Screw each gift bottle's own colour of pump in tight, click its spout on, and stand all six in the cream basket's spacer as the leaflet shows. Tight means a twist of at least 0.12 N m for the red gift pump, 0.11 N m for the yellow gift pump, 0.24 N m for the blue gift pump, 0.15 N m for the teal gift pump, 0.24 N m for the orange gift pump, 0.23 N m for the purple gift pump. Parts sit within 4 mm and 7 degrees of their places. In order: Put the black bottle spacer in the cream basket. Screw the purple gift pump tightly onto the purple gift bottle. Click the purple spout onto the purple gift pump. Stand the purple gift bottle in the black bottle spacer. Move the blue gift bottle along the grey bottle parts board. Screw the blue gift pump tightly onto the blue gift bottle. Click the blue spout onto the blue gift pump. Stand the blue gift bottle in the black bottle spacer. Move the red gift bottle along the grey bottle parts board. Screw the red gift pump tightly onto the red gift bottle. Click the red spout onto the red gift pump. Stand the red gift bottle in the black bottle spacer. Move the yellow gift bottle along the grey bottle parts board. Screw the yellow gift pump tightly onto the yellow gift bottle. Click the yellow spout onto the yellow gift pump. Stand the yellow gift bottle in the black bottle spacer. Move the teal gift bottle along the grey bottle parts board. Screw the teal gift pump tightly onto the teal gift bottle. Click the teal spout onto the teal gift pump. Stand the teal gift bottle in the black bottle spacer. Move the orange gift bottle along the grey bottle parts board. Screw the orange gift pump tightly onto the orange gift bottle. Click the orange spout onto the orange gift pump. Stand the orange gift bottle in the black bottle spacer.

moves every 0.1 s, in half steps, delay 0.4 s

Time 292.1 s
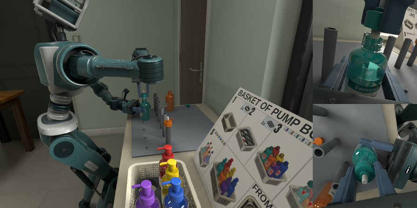C520 R477576475499600499400499495031e490528402 L482591473591500458458500409052e393586560

hold
R502502499
R502504499
R502506499
R500508500
R500510500
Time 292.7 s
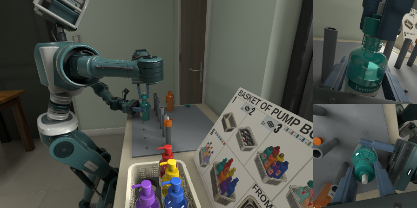C520 R477577475500600499400499495031e490528401 L482591473591500458458500409052e394585560

R500510500
R500508500
R500506500
R500506500
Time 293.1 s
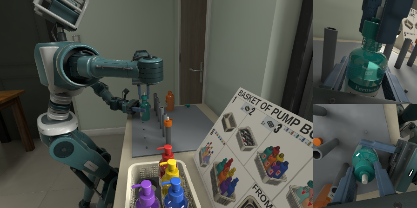C520 R477578475499600499400499495031e490529401 L482591473591500458458500409052e394585560

L499500498
R502506499
hold
hold
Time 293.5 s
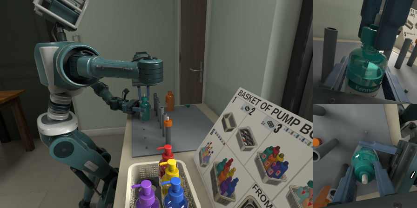C520 R477581475499600499400499495031e490530401 L482591473591500458458500409052e394585560

R503506501500524500500
R503506501500552500500
R503508501500578500500
R500508500500596500500e500498500
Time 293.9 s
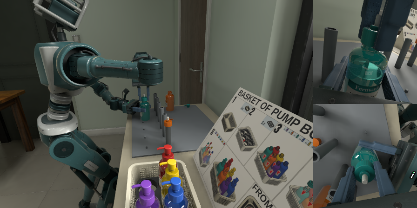C520 R477581475499600499400499495031e490530401 L482591473591500458458500409052e394585560

R500508500500606500500
R503508501500608500500
R503508501500610500500
R500508500500608500500
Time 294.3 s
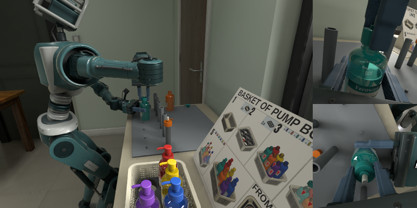C520 R477581475499600500404499527031e490530401 L482591473591500458458500409052e394585560

R500508500500606500500
R501508502500608500500e500498500
R501508502500608500500
R500508500500608500500
